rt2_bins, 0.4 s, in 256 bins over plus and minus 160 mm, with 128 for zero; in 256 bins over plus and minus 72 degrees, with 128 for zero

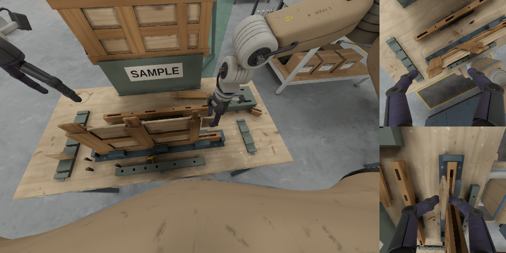R 370 -131 159, 2 14 -99, -100 4 -1, 13, tips 0 -13 145, 0 17 145. L 379 301 361, 2 -11 -99, -43 -90 9, 103, tips 0 60 146, 0 -60 147. Base. Camera 103 -8 608, 48 -7 -88, -13 -99 0

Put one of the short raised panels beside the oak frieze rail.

0 111 131 109 128 129 131 254 128 128 128 128 128 128 128 128 128 128 128 128 46 128 128 128 128 128 128 128 128 128
